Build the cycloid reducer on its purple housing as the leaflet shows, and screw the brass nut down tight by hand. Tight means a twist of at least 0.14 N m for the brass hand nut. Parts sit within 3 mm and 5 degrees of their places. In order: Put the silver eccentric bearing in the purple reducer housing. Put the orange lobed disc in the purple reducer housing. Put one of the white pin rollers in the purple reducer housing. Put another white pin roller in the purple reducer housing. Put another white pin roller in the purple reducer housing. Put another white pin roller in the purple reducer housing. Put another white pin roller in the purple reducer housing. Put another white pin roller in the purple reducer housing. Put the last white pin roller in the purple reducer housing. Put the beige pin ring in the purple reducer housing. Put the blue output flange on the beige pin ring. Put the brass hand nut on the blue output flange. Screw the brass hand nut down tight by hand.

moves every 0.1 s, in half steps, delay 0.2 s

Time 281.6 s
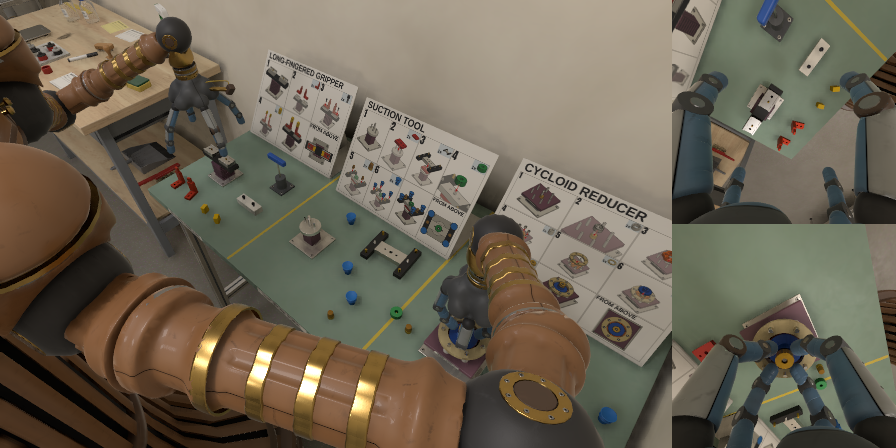C547 R557700358501600499404501527033t500474678i527500679m500527679r474500678e527583269 L396671504500600500559500419196t500610679i610500679m500390679r390500679e301641494

R498500499500408500500
R498498499500408500500e503498507
R498498499500408500500
R498498499501412498500e500500500
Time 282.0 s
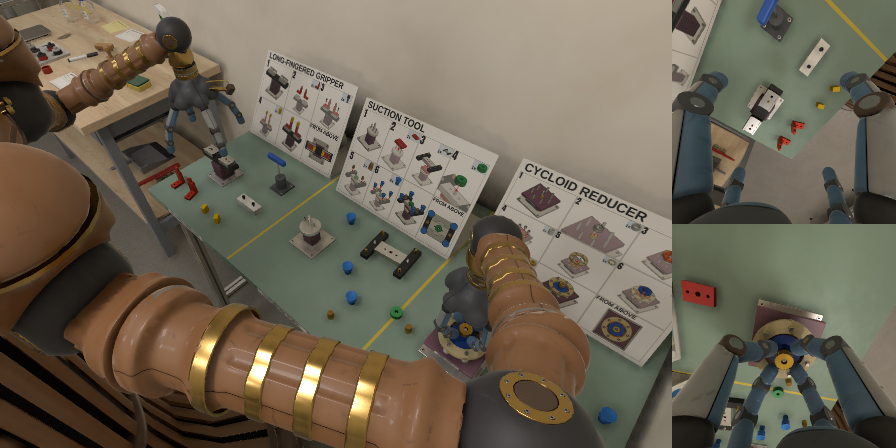C547 R557700358501600499410501457033t500474678i527500679m500527679r474500678e527582270 L396671504500600500559500419196t500610679i610500679m500390679r390500679e301641494

R498500499501444498500
R500498497500480500500
hold
hold
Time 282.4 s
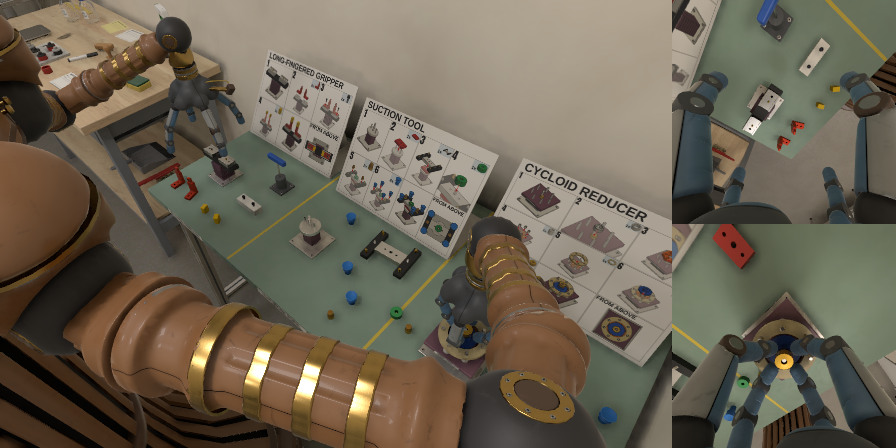C547 R557700358501600500436501423033t500474678i527500679m500527679r474500678e526582269 L396671504500600500559500419196t500610679i610500679m500390679r390500679e301641494

hold
hold
R498500499
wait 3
R498500499t500504500i495500500m500495500r504500500
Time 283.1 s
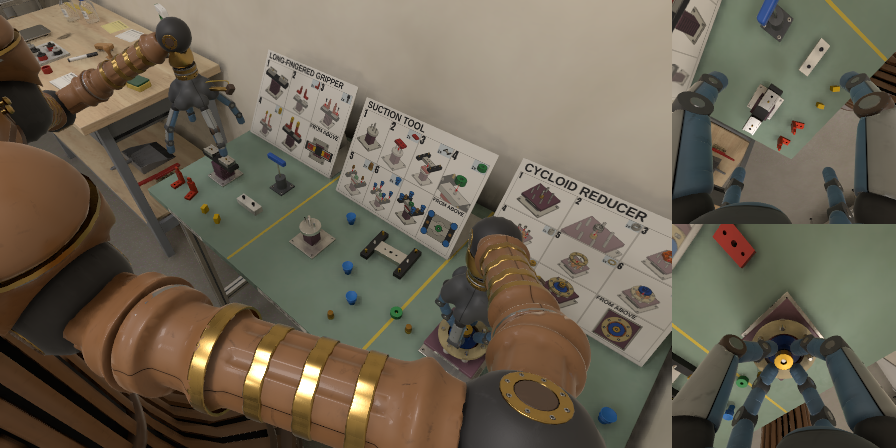C547 R557700358501600500436501423033t500474678i527500679m500527679r474500678e526582269 L396671504500600500559500419196t500610679i610500679m500390679r390500679e301641494

R498502499
R498500499t500504500i495500500m500495500r504500500
R498498499500508500500t500504500i495500500m500494500r501500500
R498498499500540500500t500499500i498500500m500499499r499500500e503500507
R498498499500574500500t500505498i492500496m500491495r508500496
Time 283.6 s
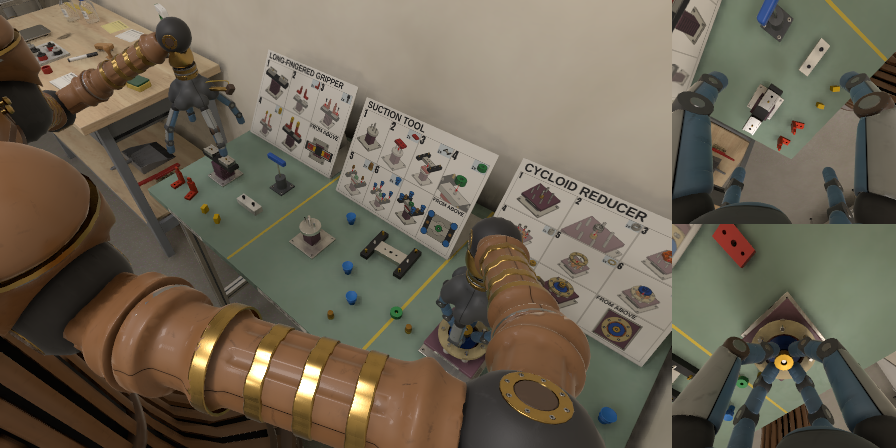C547 R557700358501600500434501425026t500478679i522500679m500523680r477500679e526582269 L396671504500600500559500419196t500610679i610500679m500390679r390500679e301641494

R498498499500590500500t500510494i485501491m499484490r516500491e502506504
R498498499501592498500t500514492i479501487m500478487r522500488
R498498499501592498500e503502507
R498496499500594500500r520499489
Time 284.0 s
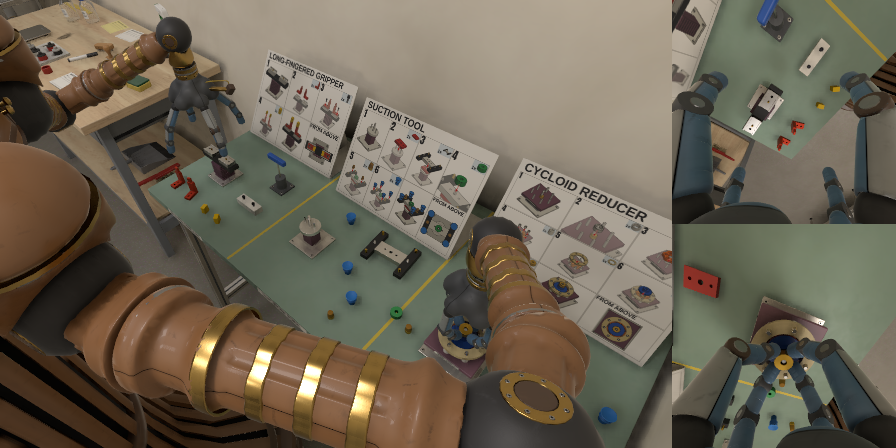C547 R557701358501600499402501479022t500480678i520499678m501521678r479501678e526583269 L396671504500600500559500419196t500610679i610500679m500390679r390500679e301641494

R498496499500594500500m499479488e502504504
R498496499500592500500
R498496499500592500500e503502507
R498496499500592500500
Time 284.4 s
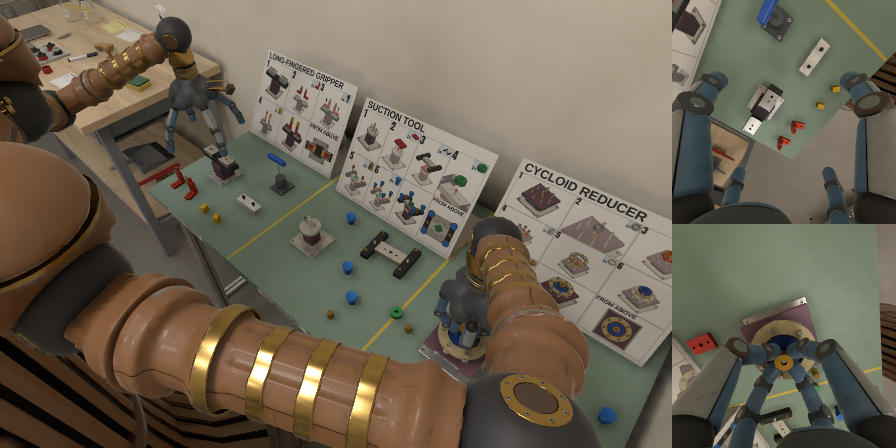C547 R557701358500600499413501549022t500480678i520499678m501521678r479501678e526584269 L396670504500600500559500419196t500610679i610500679m500390679r390500679e301641494

R498496499500592500500
R500496500500592500500e502504504
R500496500500592500500
R498496499500592500500e503504507
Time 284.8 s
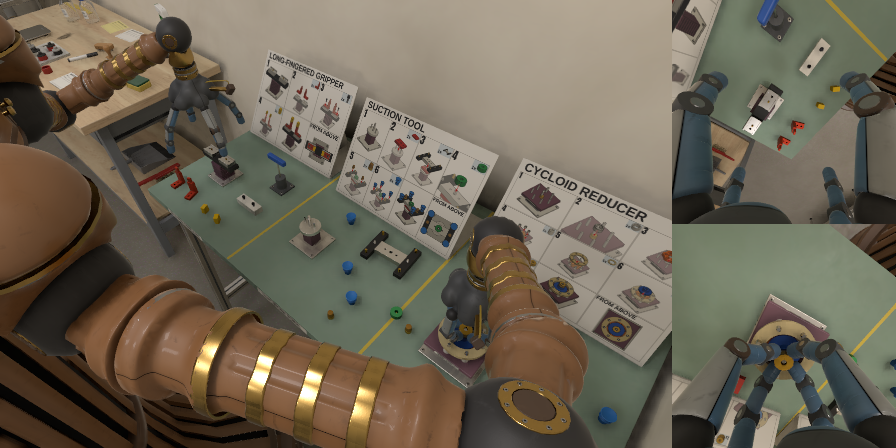C547 R557701358499600499466501594022t500480678i520499678m501521678r479501677e526585269 L396670504500600500559500419196t500610679i610500679m500390679r390500679e301641494

R500496497500592500500
R500496497500592500500e500502500
R500496497500594500500
R498496499500592500500e502504504
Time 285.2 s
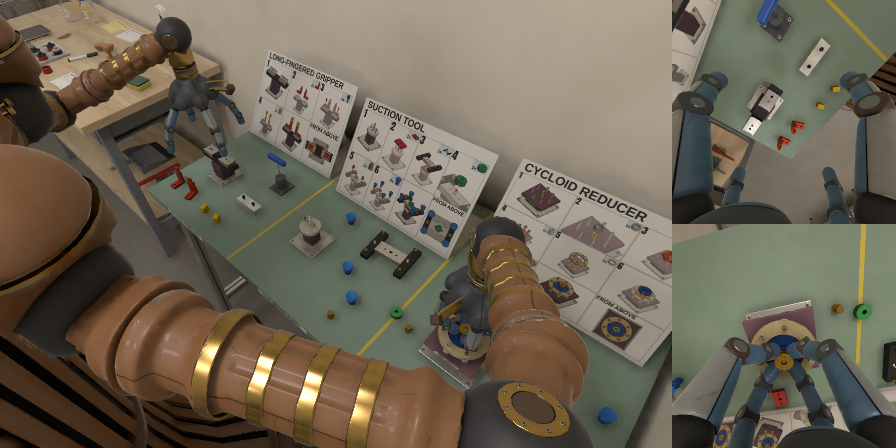C547 R557701358499600499536501593022t500480678i520499678m501521678r479501677e526585269 L396671504500600500559500419196t500610679i610500679m500390679r390500679e301641494

R500496497500592500500
R500496497500592500500e500504500
R500494497500592500500
R498494499500592500500e500504500
